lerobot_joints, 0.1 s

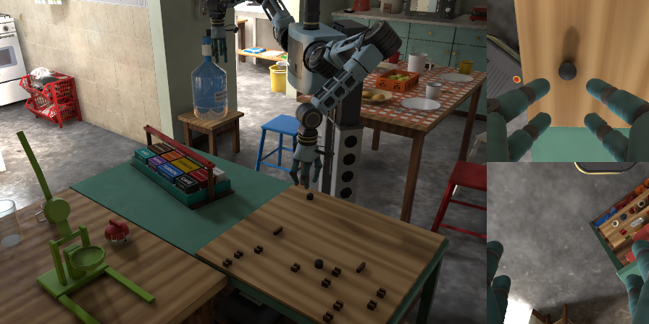R joints -14 129 30 118 -52 82 130, 384 -261 305, 0 0 -100, 0 100 0, 112, tips 19 -66 131, 19 66 131, -19 66 131, -19 -66 131. L joints 37 126 -77 123 -81 48 38, 219 514 73, 0 0 -100, 76 65 0, 31, tips 19 24 131, 19 -24 131, -19 -24 131, -19 24 130. Torso joints 732. Base. Camera 633 1722 779, -15 -88 -45, -98 18 -2
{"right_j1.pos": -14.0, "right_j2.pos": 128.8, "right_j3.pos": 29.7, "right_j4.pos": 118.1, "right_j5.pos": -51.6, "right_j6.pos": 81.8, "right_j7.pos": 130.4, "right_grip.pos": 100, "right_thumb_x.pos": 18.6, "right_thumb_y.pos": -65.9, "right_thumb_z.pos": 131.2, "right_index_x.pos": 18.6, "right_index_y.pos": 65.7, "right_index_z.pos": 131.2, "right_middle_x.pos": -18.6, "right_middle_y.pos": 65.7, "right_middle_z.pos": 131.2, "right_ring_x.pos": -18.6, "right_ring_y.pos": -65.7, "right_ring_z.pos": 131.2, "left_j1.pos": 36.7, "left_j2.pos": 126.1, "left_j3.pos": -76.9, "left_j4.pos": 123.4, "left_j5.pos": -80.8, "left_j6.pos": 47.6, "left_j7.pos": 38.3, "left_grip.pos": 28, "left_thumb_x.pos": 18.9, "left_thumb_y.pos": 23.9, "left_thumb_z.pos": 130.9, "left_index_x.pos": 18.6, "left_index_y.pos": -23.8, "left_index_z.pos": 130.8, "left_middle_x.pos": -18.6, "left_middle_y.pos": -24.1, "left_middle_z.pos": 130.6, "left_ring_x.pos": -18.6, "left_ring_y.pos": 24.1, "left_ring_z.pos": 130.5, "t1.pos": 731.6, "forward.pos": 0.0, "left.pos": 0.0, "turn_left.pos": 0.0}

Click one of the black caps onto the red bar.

{"right_j1.pos": -14.1, "right_j2.pos": 128.8, "right_j3.pos": 29.6, "right_j4.pos": 118.3, "right_j5.pos": -51.7, "right_j6.pos": 81.7, "right_j7.pos": 130.4, "right_grip.pos": 100, "right_thumb_x.pos": 18.6, "right_thumb_y.pos": -65.8, "right_thumb_z.pos": 131.2, "right_index_x.pos": 18.6, "right_index_y.pos": 65.7, "right_index_z.pos": 131.2, "right_middle_x.pos": -18.6, "right_middle_y.pos": 65.7, "right_middle_z.pos": 131.2, "right_ring_x.pos": -18.6, "right_ring_y.pos": -65.7, "right_ring_z.pos": 131.2, "left_j1.pos": 36.5, "left_j2.pos": 121.2, "left_j3.pos": -80.8, "left_j4.pos": 121.2, "left_j5.pos": -86.0, "left_j6.pos": 44.3, "left_j7.pos": 41.6, "left_grip.pos": 13, "left_thumb_x.pos": 18.9, "left_thumb_y.pos": 13.9, "left_thumb_z.pos": 127.9, "left_index_x.pos": 18.6, "left_index_y.pos": -8.8, "left_index_z.pos": 126.8, "left_middle_x.pos": -18.6, "left_middle_y.pos": -9.1, "left_middle_z.pos": 126.6, "left_ring_x.pos": -18.6, "left_ring_y.pos": 10.1, "left_ring_z.pos": 126.5, "t1.pos": 732.6, "forward.pos": 0.0, "left.pos": 0.0, "turn_left.pos": 0.0}
